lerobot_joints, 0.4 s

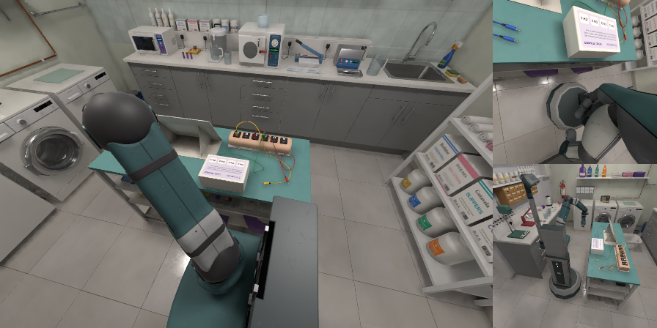R joints 29 25 104 66 112, 461 -194 220, 29 48 -83, -74 -43 -51, 12, tips 17 28 106, 18 66 108, 7 43 75. Torso joints 668. Base. Head -76 49. Camera -40 97 818, 16 -64 -75, -97 -25 0
{"j1.pos": 29.2, "j2.pos": 24.6, "j3.pos": 103.7, "j4.pos": 66.3, "j5.pos": 111.8, "grip.pos": 13, "thumb_x.pos": 17.2, "thumb_y.pos": 27.8, "thumb_z.pos": 106.5, "index_x.pos": 17.5, "index_y.pos": 66.5, "index_z.pos": 107.6, "middle_x.pos": 6.6, "middle_y.pos": 43.2, "middle_z.pos": 74.5, "t1.pos": 668.4, "forward.pos": 0.0, "left.pos": 0.0, "turn_left.pos": 0.0, "pan.pos": -75.7, "tilt.pos": 48.8}

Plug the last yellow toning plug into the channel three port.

{"j1.pos": 44.5, "j2.pos": 27.4, "j3.pos": 105.0, "j4.pos": 67.9, "j5.pos": 119.6, "grip.pos": 13, "thumb_x.pos": 17.9, "thumb_y.pos": 27.3, "thumb_z.pos": 105.7, "index_x.pos": 17.2, "index_y.pos": 65.6, "index_z.pos": 107.5, "middle_x.pos": 6.6, "middle_y.pos": 43.2, "middle_z.pos": 74.2, "t1.pos": 668.4, "forward.pos": 0.0, "left.pos": 0.0, "turn_left.pos": 0.0, "pan.pos": -75.6, "tilt.pos": 48.8}
